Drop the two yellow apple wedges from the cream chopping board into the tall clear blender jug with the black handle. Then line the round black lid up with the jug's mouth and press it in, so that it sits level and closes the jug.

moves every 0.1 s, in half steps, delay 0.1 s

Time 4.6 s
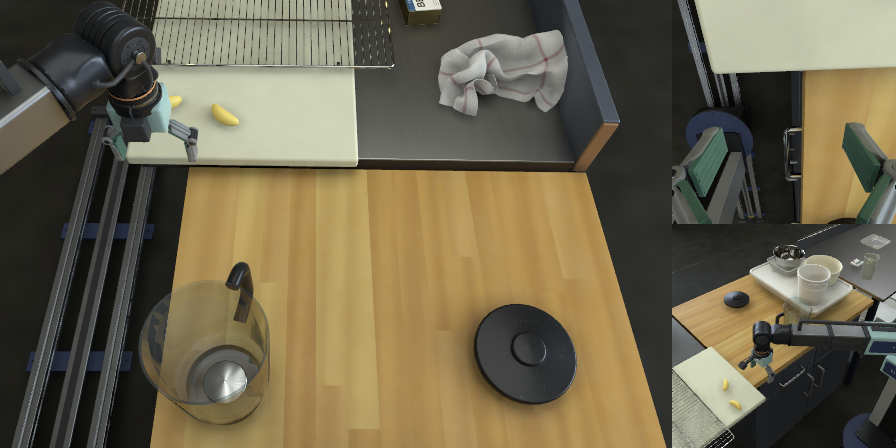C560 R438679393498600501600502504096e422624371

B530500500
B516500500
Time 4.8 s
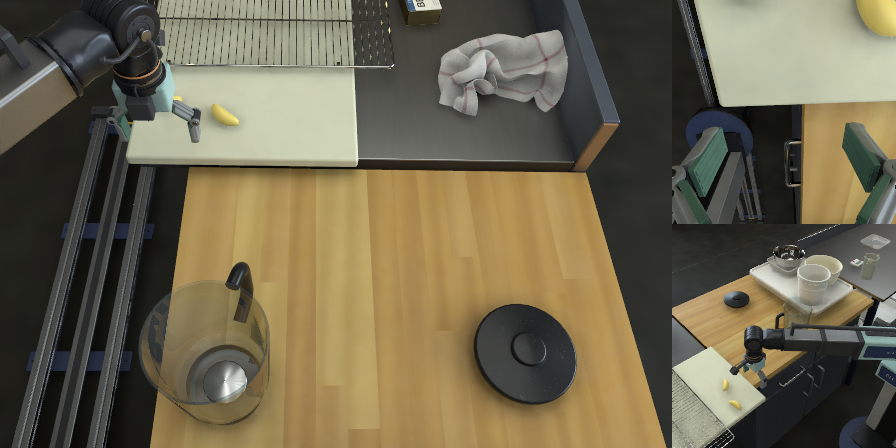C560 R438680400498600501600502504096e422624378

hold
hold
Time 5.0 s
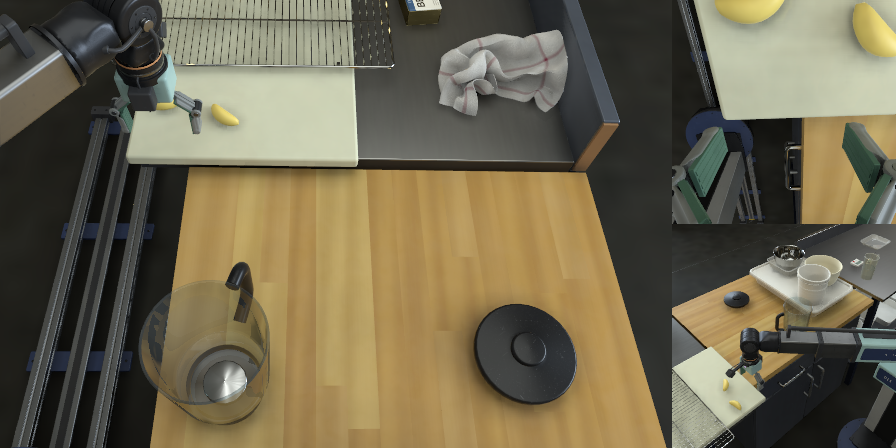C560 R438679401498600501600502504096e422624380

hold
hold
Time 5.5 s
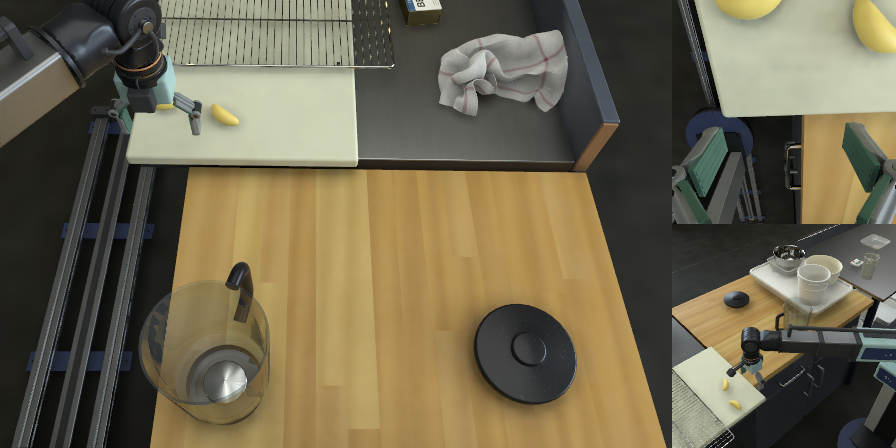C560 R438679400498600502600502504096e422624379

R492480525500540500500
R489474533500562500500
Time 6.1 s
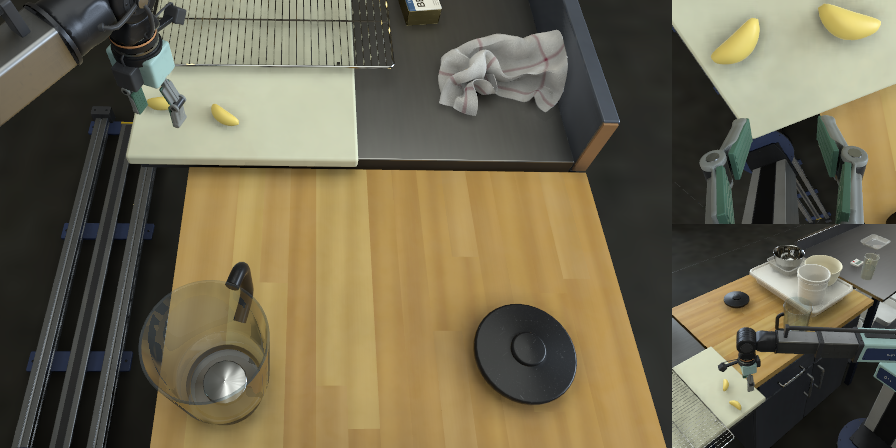C560 R437674407499600502589502455058e420620386

R488488535500582500500
R488490535500582500500
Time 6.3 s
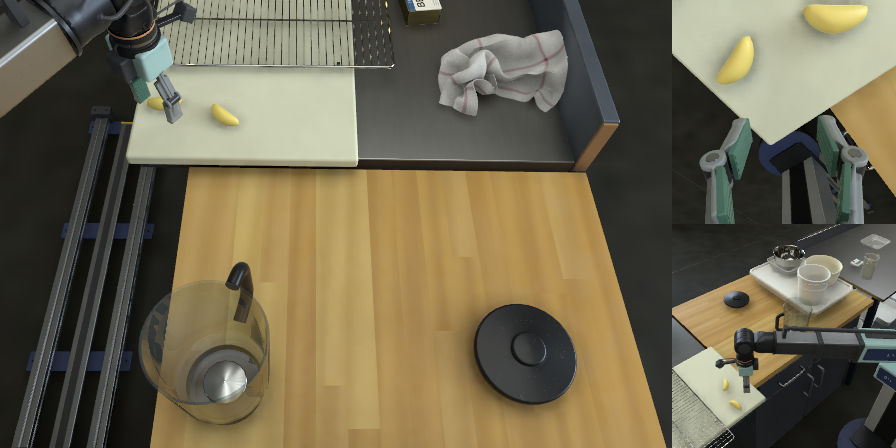C560 R436673410500600502576502435058e420619389

R489494536500582500500
R490498539500582500500
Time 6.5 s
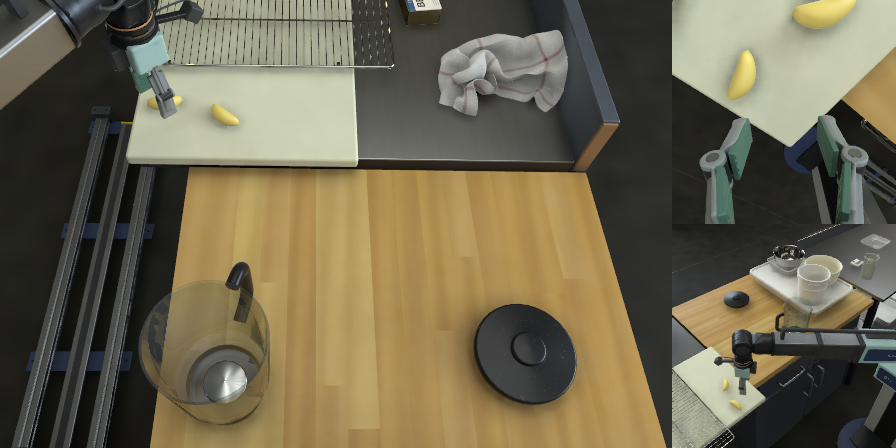C560 R435673412500600502559502419058e419618392

R490500542500580500500
R487508545500564500500
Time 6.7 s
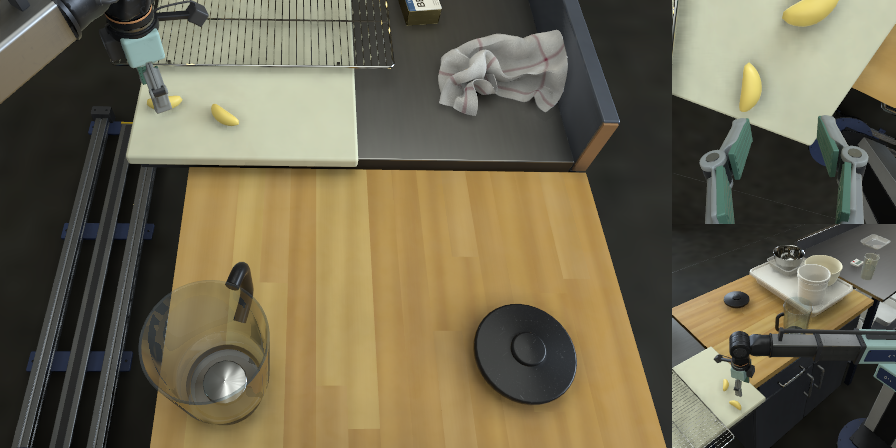C560 R434673415501600502539501408058e419618395

R487514545501544501500
R491514535
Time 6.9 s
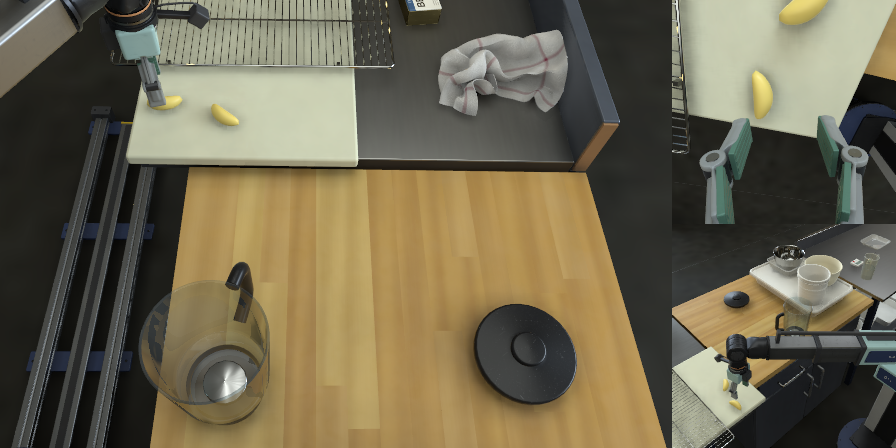C560 R433674418501600502525501403058e418619398

R494508519500510500500
hold
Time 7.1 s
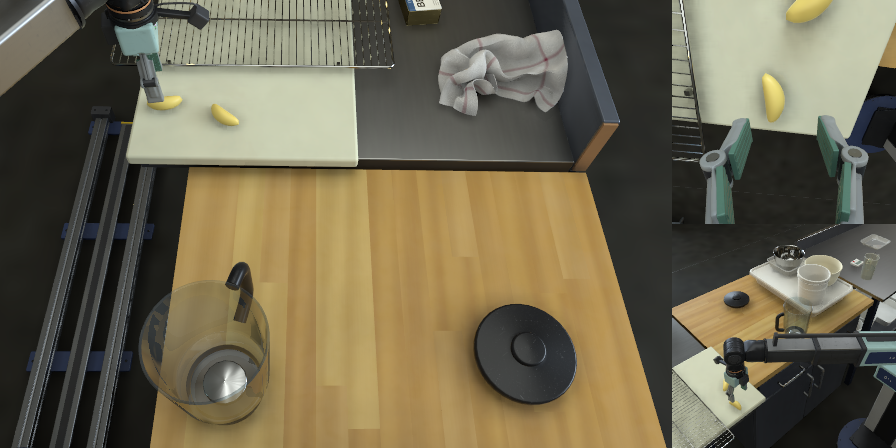C560 R433675421501600502521502402058e418620400

hold
R500500500
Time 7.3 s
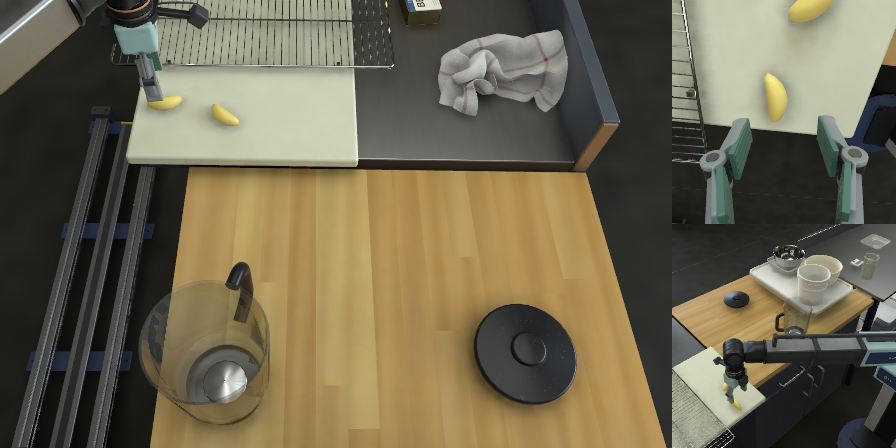C560 R433675421501600502520501402058e417620400

hold
R499516504501496501500
R499548510501492501500
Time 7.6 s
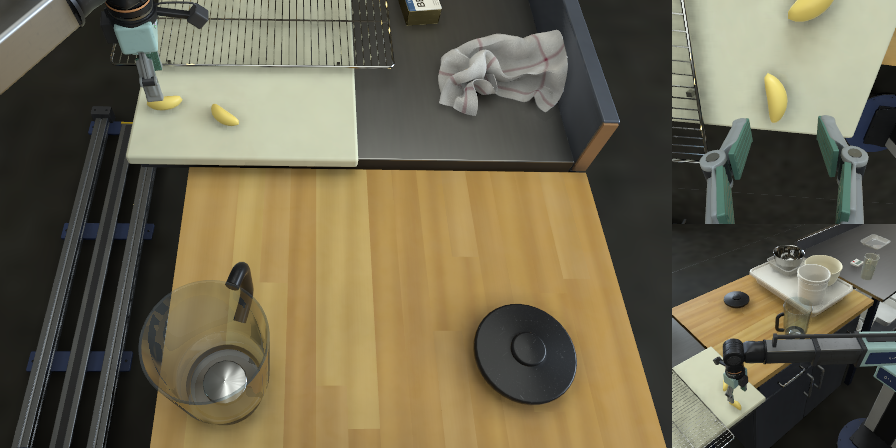C560 R433675421501600502521502402058e418620401

R499570513500490500500
R501576511
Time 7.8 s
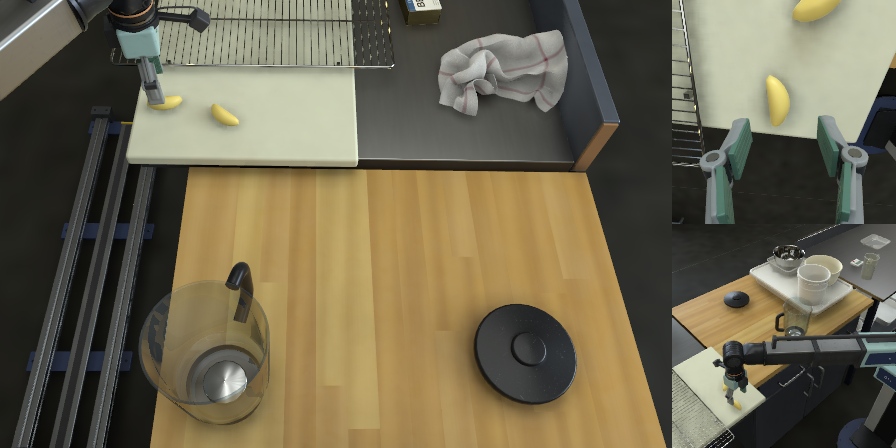C560 R433680422501600502523502403058e418625401

R500560506
R500536503
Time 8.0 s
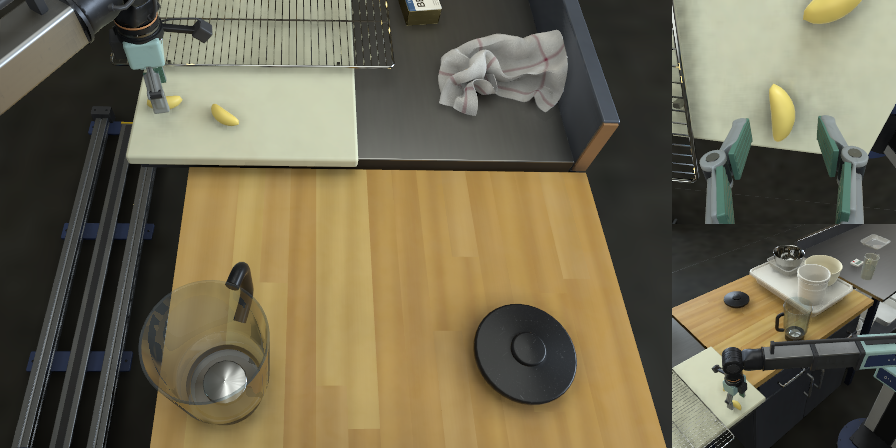C560 R433686423501600502525501403058e418630402

R501518501
hold
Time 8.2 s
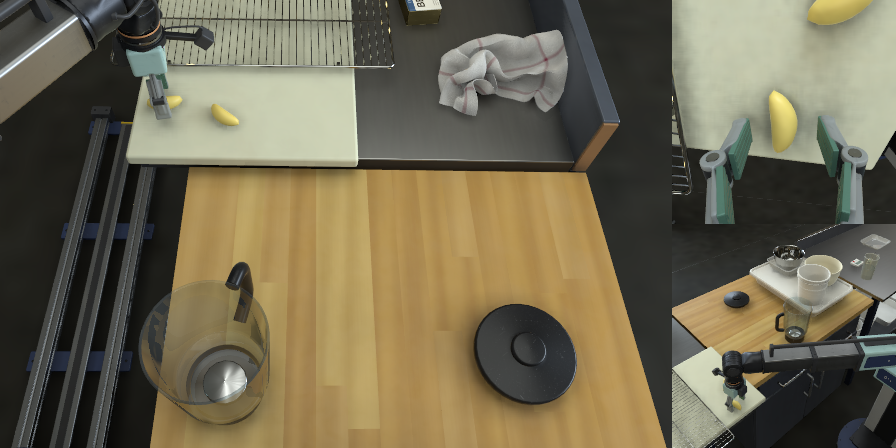C560 R433688423501600502525501403058e418632402

hold
R500500500500500500460
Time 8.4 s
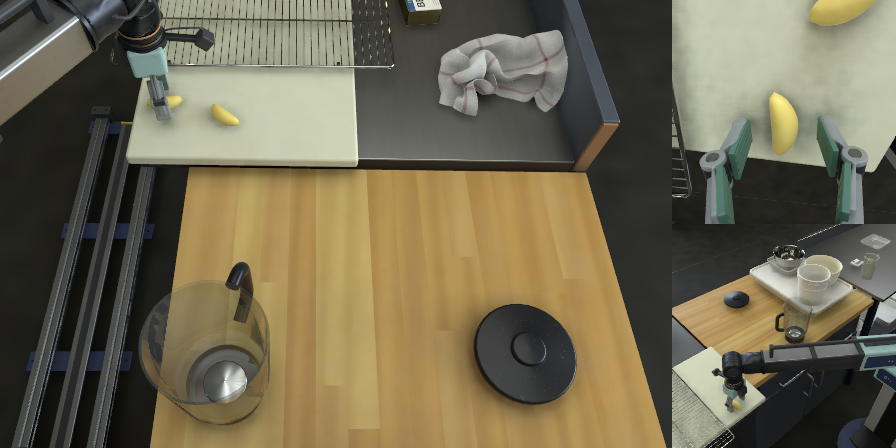C560 R433688423501600502525502403058e418632402

R500500500500500500460
R500502500500500500460
hold
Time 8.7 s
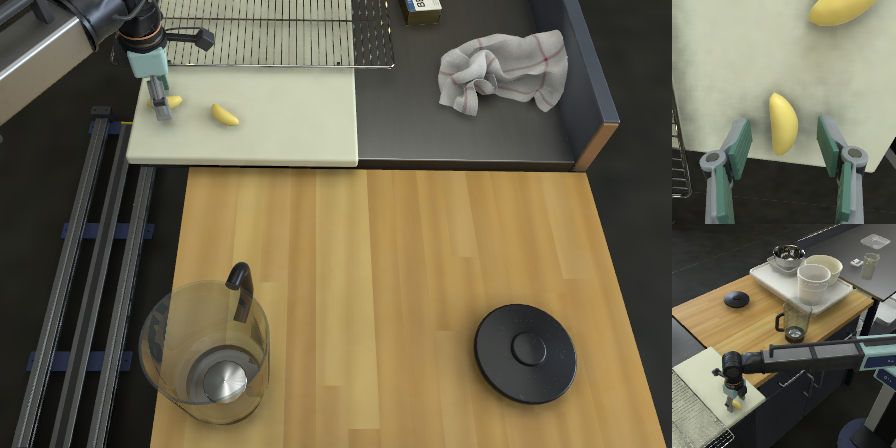C560 R433688423501600502525502403052e418632402

R500502500500500500471
hold
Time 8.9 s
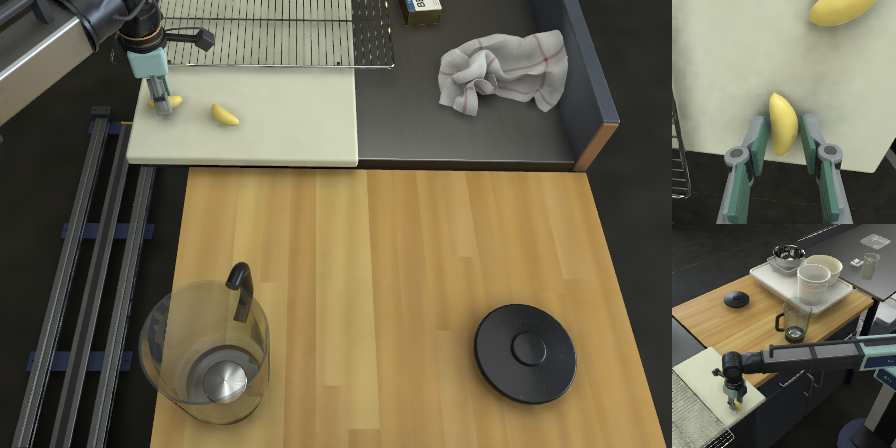C560 R433689423501600502525502403023e418632402

hold
R500500500
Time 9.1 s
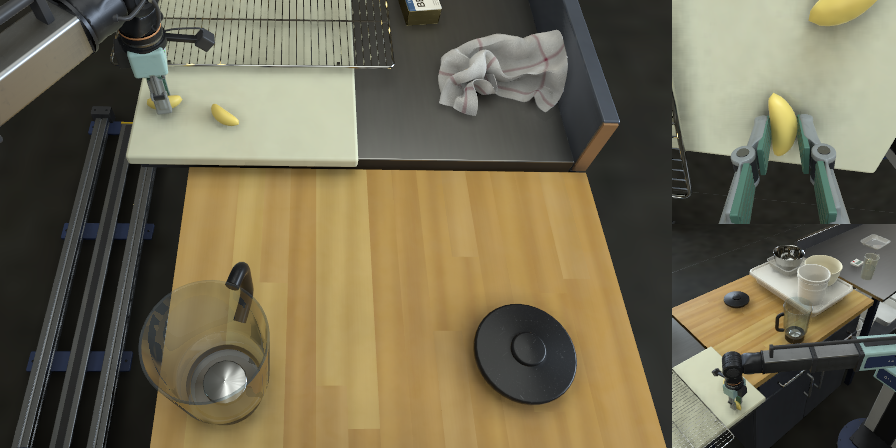C560 R433689423501600502525502403023e418632402

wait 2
R502468491
R506434478
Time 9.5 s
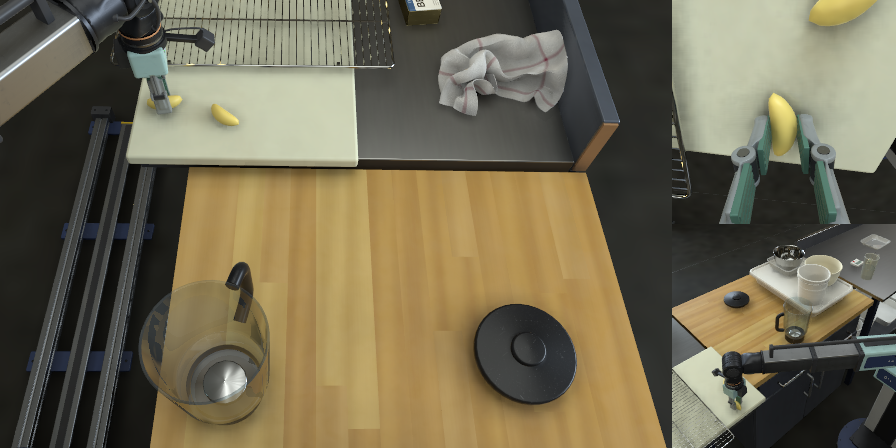C560 R433689423501600502525502403023e418631402

R513402452
R522390426
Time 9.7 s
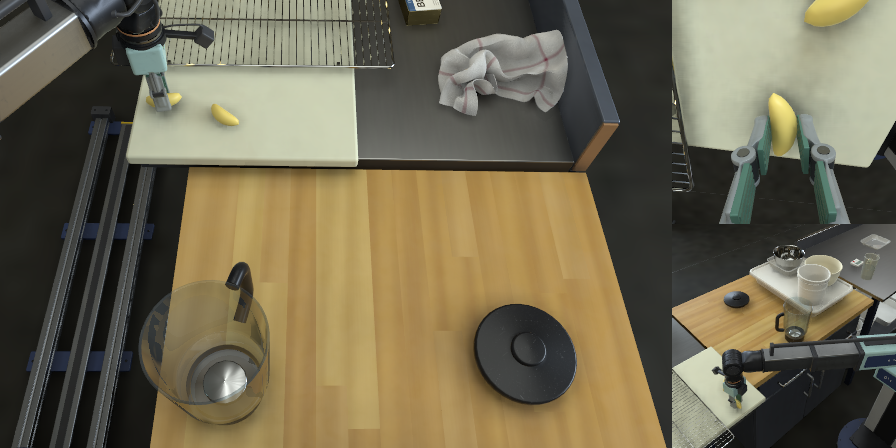C560 R433683421501600502525502403023e418625400

R531392402
R540398386
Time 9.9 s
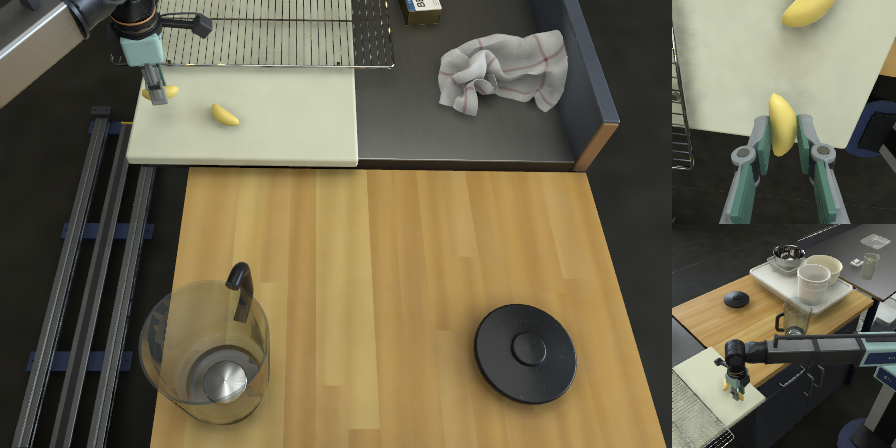C560 R435673415501600502525502403023e420617393

R543410376500500500500
R549420370
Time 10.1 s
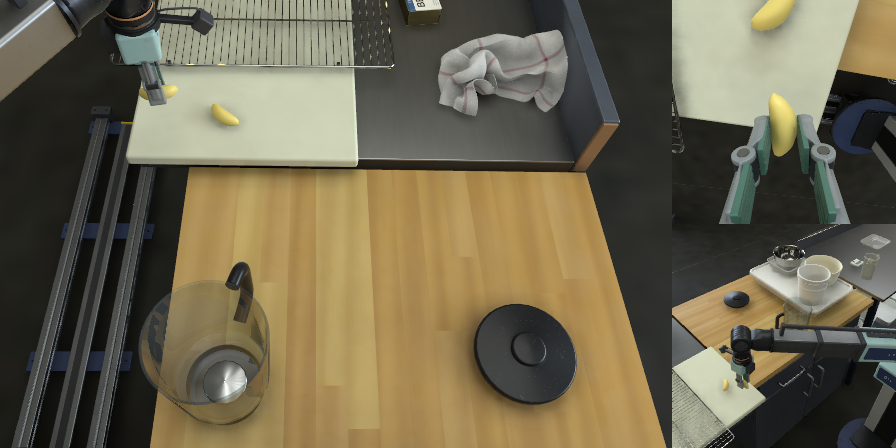C560 R438665405501600502525502403023e422610383

R550432365
R551440361
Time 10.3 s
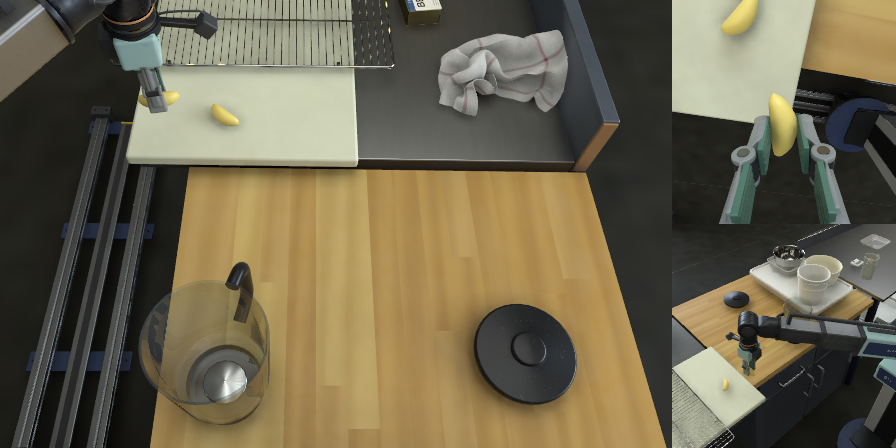C560 R442658395501600503525502403023e425605373

R548446358
R545448356
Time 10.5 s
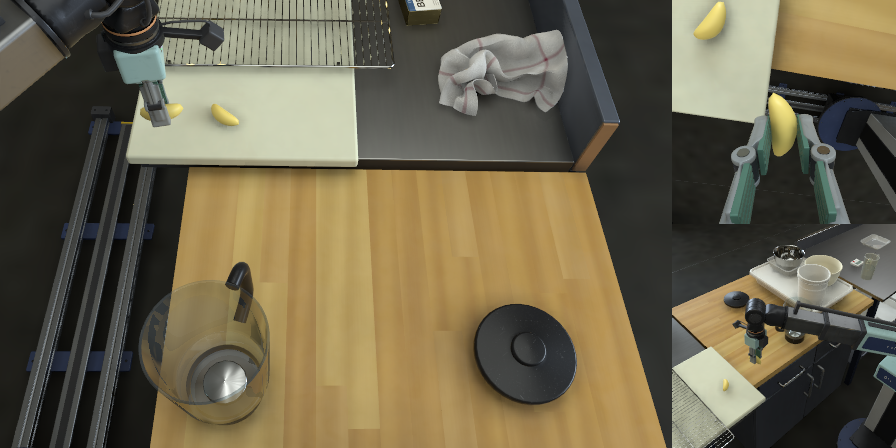C560 R446653383501600503525502403023e429601363

R545452356
R545454356
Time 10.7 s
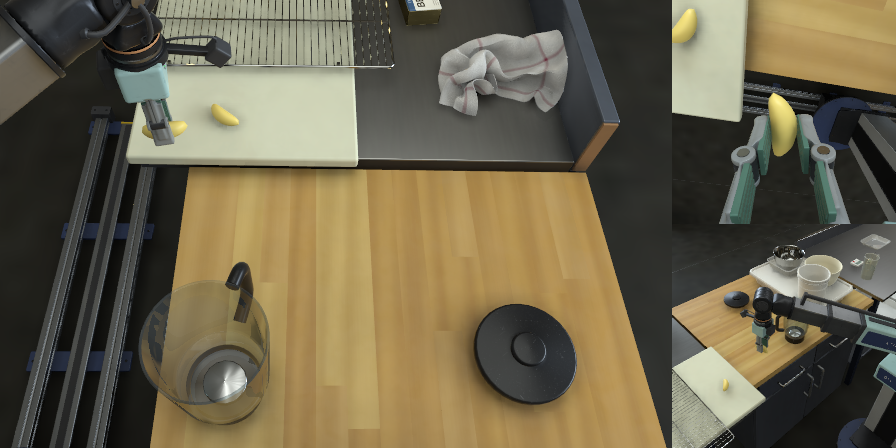C560 R450649371501600503525503403023e431598352

R546458354
R549462351
